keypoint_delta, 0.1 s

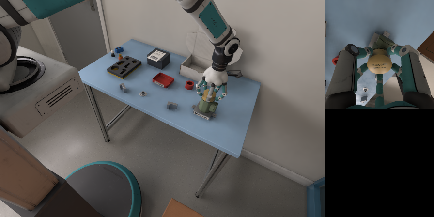R 251 542 598, 0 100 0, -83 0 -56, 63, tips 0 -39 147, 38 -12 147, 23 32 147, -23 32 147, -37 -12 147. Base. Camera 667, 4 74 67, 100 -5 0

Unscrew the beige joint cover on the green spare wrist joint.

R500500500482501491518500510t500505500i495502500m497495500r503496500l506502500 B500500500
